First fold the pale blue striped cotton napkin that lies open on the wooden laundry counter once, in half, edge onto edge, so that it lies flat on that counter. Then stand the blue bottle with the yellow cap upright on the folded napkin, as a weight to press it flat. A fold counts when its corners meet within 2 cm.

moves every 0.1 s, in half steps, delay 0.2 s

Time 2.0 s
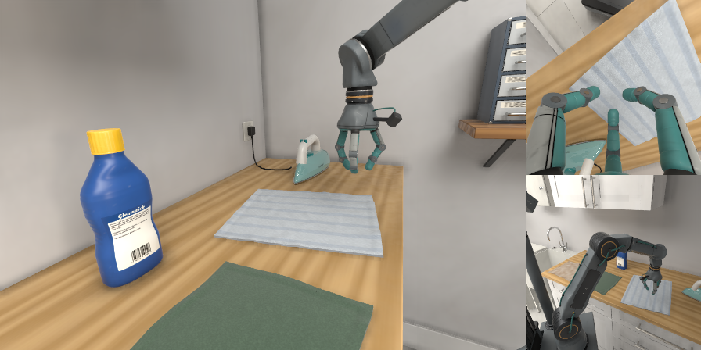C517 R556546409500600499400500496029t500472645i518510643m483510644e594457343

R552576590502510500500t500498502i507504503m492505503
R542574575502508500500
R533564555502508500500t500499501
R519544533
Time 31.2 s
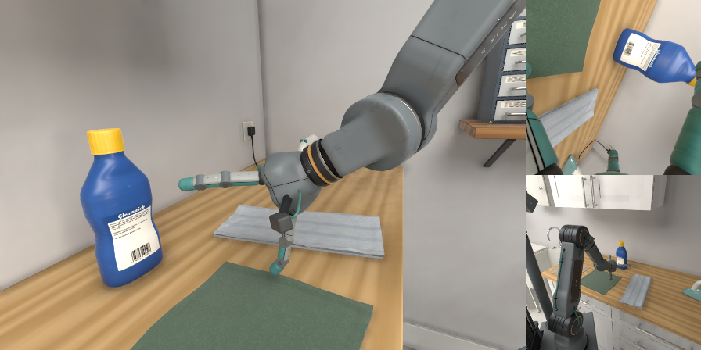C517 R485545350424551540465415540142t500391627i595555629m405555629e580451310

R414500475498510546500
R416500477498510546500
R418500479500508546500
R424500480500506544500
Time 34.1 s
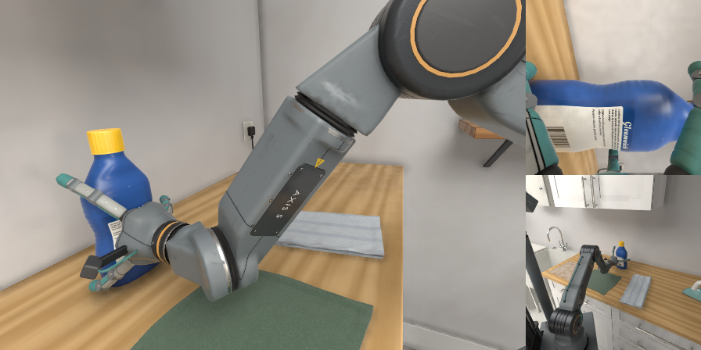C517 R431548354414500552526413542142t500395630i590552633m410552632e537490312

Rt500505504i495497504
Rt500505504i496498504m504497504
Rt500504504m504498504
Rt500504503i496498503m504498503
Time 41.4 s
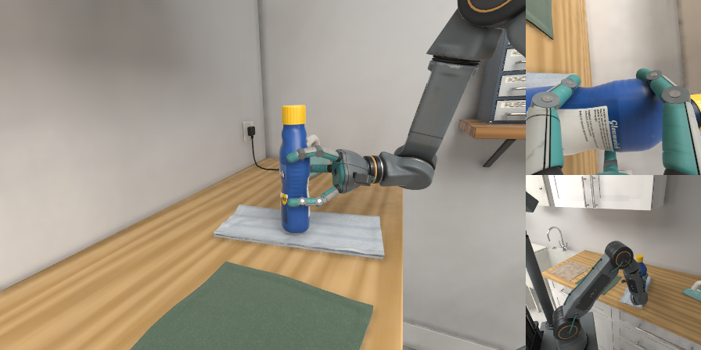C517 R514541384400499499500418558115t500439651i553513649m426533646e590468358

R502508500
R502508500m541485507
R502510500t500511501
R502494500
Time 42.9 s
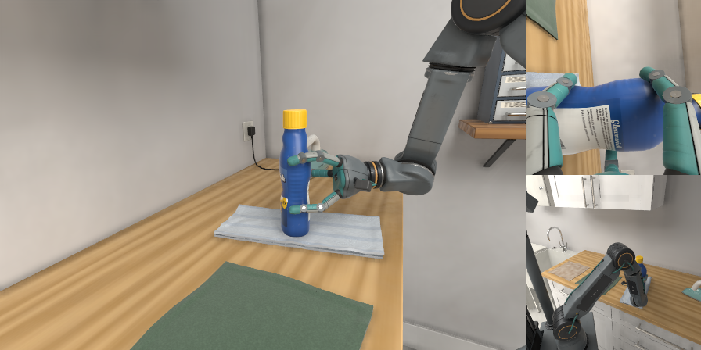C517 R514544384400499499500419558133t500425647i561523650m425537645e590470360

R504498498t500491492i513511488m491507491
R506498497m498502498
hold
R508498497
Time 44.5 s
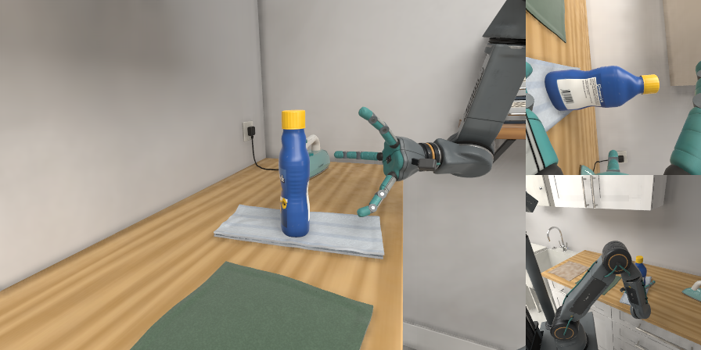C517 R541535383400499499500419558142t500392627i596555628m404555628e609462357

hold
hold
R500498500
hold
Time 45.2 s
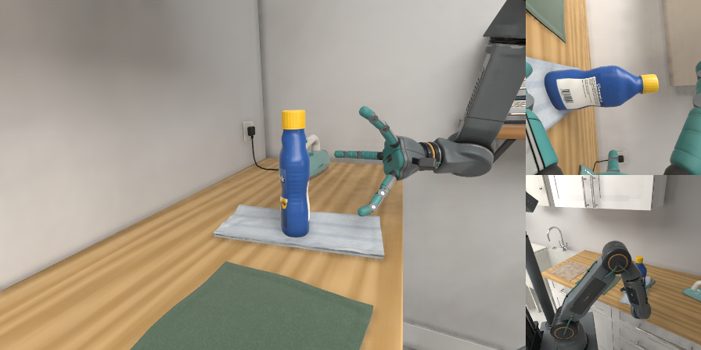C517 R541535384400499499500419558142t500392627i596555628m404555628e610462356

done
